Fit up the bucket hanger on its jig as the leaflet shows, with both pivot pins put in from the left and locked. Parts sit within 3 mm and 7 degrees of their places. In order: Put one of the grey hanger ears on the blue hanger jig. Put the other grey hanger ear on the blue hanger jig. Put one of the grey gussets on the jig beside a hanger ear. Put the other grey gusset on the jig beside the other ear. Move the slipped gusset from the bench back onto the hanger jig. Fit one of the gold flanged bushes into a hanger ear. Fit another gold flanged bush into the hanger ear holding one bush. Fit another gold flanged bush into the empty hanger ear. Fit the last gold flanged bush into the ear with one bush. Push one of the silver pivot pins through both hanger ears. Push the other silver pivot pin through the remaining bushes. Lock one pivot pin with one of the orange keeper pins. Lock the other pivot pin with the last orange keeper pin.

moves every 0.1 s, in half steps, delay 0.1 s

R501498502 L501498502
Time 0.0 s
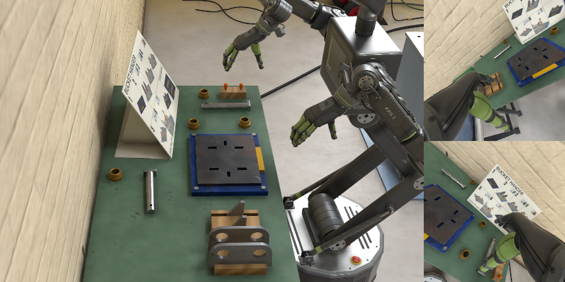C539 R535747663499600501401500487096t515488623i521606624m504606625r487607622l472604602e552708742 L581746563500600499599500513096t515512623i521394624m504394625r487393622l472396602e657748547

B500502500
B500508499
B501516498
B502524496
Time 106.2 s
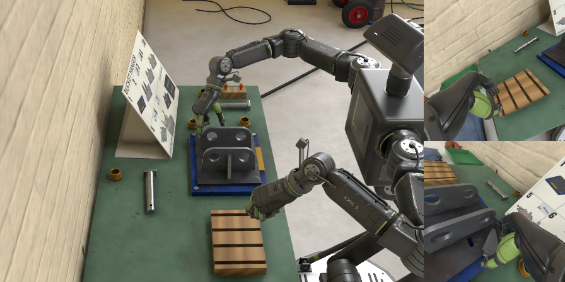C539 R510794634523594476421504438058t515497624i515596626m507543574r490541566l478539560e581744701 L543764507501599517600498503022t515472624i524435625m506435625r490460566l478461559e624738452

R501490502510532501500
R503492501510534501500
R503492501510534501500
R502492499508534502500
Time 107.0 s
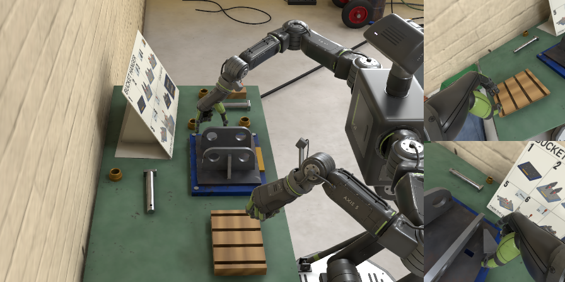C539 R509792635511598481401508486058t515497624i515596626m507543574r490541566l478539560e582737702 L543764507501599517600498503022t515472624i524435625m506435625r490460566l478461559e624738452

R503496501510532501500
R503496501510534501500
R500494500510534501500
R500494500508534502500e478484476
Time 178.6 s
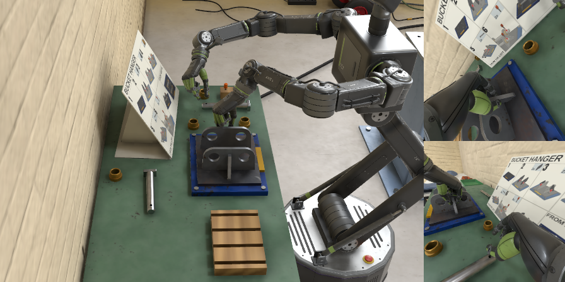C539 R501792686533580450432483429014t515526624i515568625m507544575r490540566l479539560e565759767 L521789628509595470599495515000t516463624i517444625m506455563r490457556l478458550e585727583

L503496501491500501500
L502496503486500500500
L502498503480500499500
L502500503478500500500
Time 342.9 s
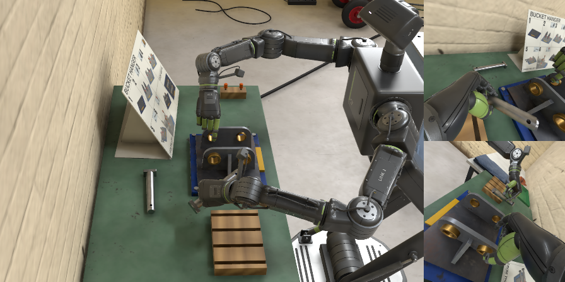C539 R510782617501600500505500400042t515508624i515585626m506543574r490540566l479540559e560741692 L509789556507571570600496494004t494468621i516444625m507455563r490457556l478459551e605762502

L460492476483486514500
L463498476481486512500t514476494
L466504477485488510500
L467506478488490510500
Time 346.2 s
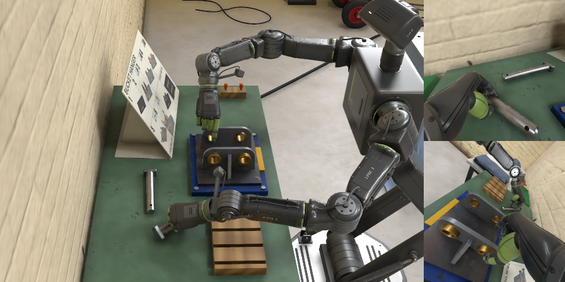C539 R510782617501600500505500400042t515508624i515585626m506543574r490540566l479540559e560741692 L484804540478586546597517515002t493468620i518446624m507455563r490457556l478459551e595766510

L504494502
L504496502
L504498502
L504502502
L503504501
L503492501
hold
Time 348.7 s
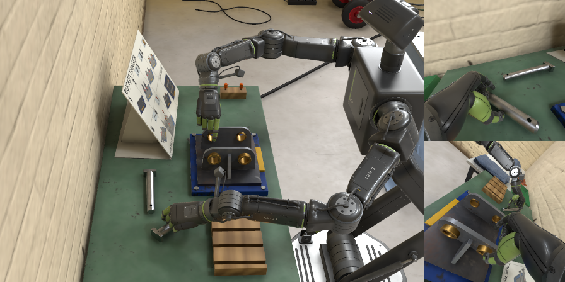C539 R510782617501600500505500400042t515508624i515585626m506543574r490540566l479540559e560741692 L484804540477586546597517515038t513490625i515418625m506456574r490459564l479461559e595766510

Lt504498500r500500501
Lr500500501
hold
Lt502498500
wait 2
L502494503496506500500t500499500i500505500
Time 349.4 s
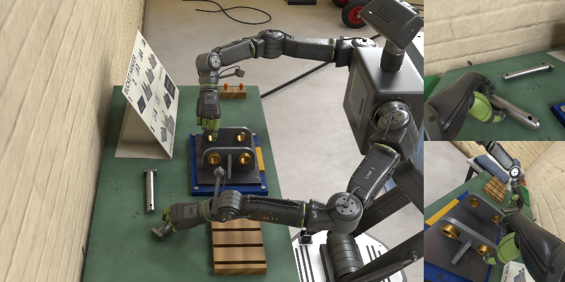C539 R510782617501600500505500400042t515508624i515585626m506543574r490540566l479540559e560741692 L484804540478586546597517515037t516489624i515418625m506456574r490460566l478461560e595766510

L500492504491514501500t499493500i500507500
L499490503486520500500t499492500i500507500m500500498r500500498l501500498
L499490503481524500500t500491499i501506499m500500497r500500497
L500492504479526501500t501492499i501506499m500500497l500500498
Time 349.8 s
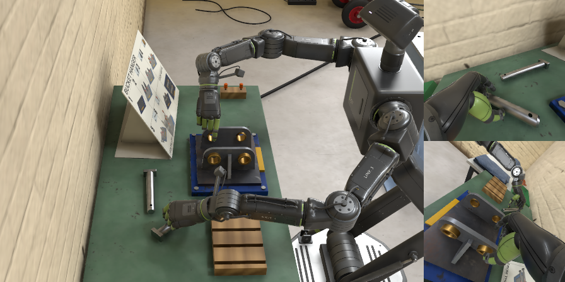C539 R510782617501600500505500400042t515508624i515585626m506543574r490540566l479540559e560741692 L484803540481589543598518505030t515485625i515424625m506456574r490460566l479461559e593766511

L500492504479528501500t500501500i500497500m500500502r500500502l500500501
L501492502481528500500r500500502
L500494504481528500500r500500502
L502496503481526500500r500500501l500500501
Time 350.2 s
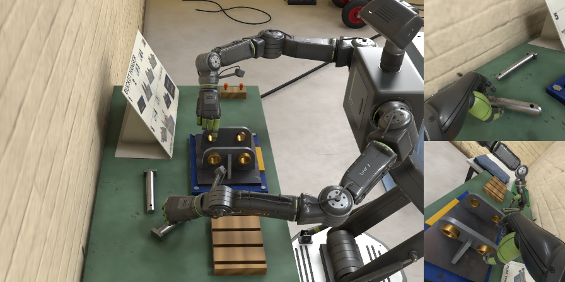C539 R510782617501600500505500400042t515508624i515585626m506543574r490540566l479540559e560741692 L484802540489594532597518481026t515482624i516424625m506456573r490460565l479461559e588764514

L502494503481526500500
L501496502478528500500
L500496504478528500500
L500498504481528500500
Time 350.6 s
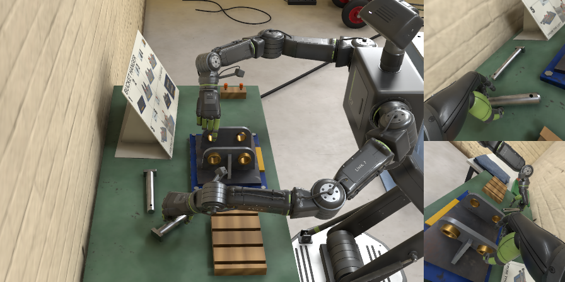C539 R510782617501600500505500400042t515508624i515585626m506543574r490540566l479540559e560741692 L484802540494598520590514459029t515483624i515423625m506456574r490460566l478461560e583761519

L502496503481526500500
L502496503479526501500
L502496503479526501500
L502498503484522501500
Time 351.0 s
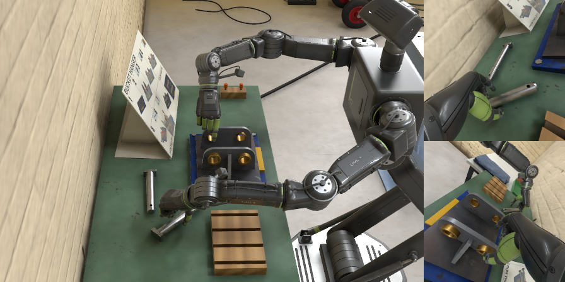C539 R510782617501600500505500400042t515508624i515585626m506543574r490540566l479540559e560741692 L484802540496600506580507440029t515483624i515423625m506456574r490460566l478461560e579758524

L502498503488518500500
L504498502493510500500
hold
hold
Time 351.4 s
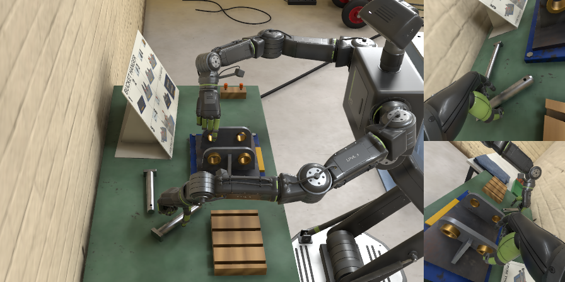C539 R510782617501600500505500400042t515508624i515585626m506543574r490540566l479540559e560741692 L484803540496600497571501429029t515483624i515423625m506456574r490460566l478461560e576756527

hold
hold
L503500501
L503504501
L504508502
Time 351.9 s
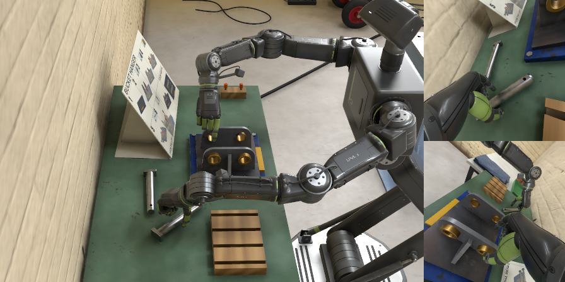C539 R510782617501600500505500400042t515508624i515585626m506543574r490540566l479540559e560741692 L484803539496600497571501429029t515483624i515423625m506456574r490460566l478461560e576756527

L504510502
L504508502
L504506502
hold
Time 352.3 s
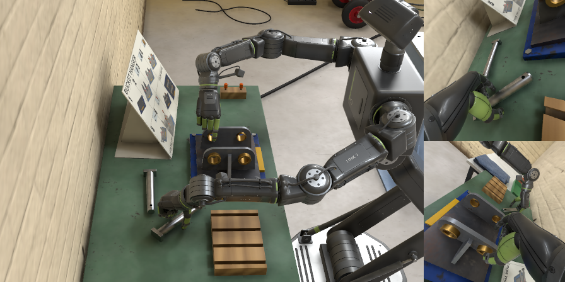C539 R510782617501600500505500400042t515508624i515585626m506543574r490540566l479540559e560741692 L484806539496600497571501429029t515483624i515423625m506456574r490460566l478461560e576758528

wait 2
Lt500494500i500504500
L504498502
Li500504500
Lt500496500i500504500
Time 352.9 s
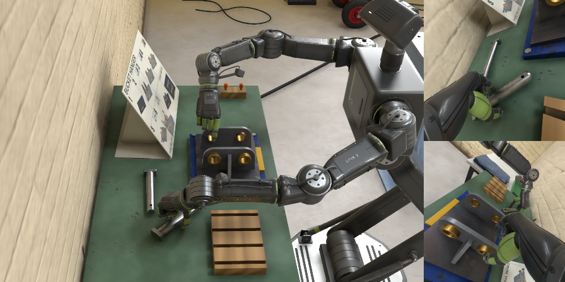C539 R510782617501600500505500400042t515508624i515585626m506543574r490540566l479540559e560741692 L484806539496600497571501429023t515479624i515426625m506456574r490460566l478461560e576758528

Lt500496500i500504500
Lt500496500i500504500
Lt500496500i500504500
Lt500496500i500504500
Lt500496500i500504500
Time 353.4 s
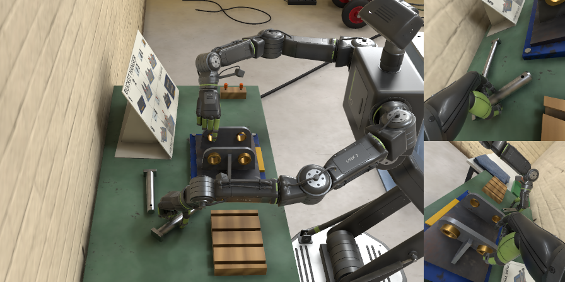C539 R510782617501600500505500400042t515508624i515585626m506543574r490540566l479540559e560741692 L484806539496600497571501429015t515474624i516431625m506456574r490460566l478461560e576758528

Lt500496500i500504500
Lt500496500i500499500
Lt500496499i500504499
Lt500489496i501512496m500500497r500500498l501500498
Lt501482494i502520494r500500497
Lt502481493i503520493m500500497l501500497
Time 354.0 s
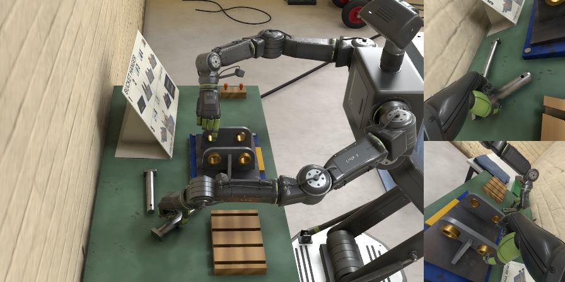C539 R510782617501600500505500400042t515508624i515585626m506543574r490540566l479540559e560741692 L484806539496600497571501429009t515469624i515434625m507456574r490460566l479461559e576758528

Lm500500497r500500497l501500497
Lm500500497r500500497
Lm500500497r500500497l500500498
Lm500500497r500500497l500500498
hold
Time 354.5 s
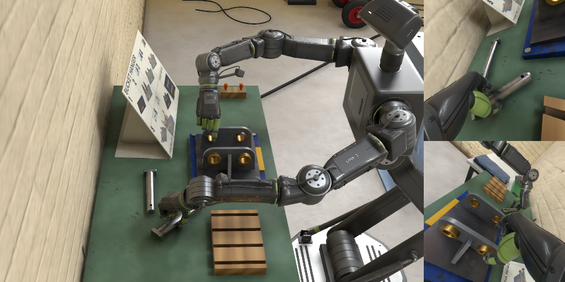C539 R510782617501600500505500400042t515508624i515585626m506543574r490540566l479540559e560741692 L484806539496600497571501429008t515469624i515435625m507456569r490460561l479461555e576758528

Lm500500497r500499497l500499498
L504492502
Lm500500497l500499498
hold
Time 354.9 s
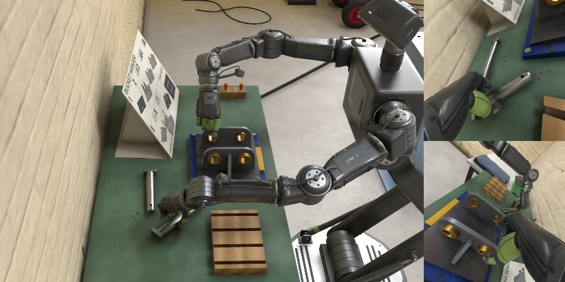C539 R510782617501600500505500400042t515508624i515585626m506543574r490540566l479540559e560741692 L484806539496600497571501429008t515469624i515435625m507456565r490459558l479460553e576758528

Lt501481494m500499498r499499499l500499499
hold
L505492504
L505482504r500498499l500499499
L505470504
L509456506500494500500
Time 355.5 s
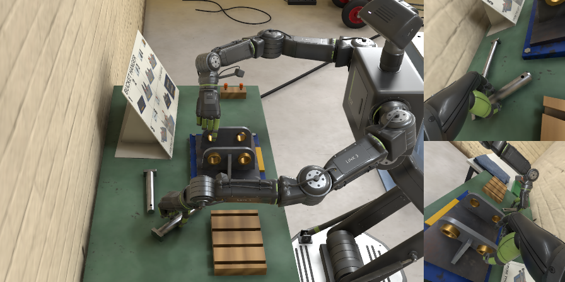C539 R510782617501600500505500400042t515508624i515585626m506543574r490540566l479540559e560741692 L484806539496600497571500429009t515469624i515435625m507455562r490458556l478459551e576758527

L518450510500488500500e518484469
L531450515500478500500
L543462522501470502500
L548472526501466502500
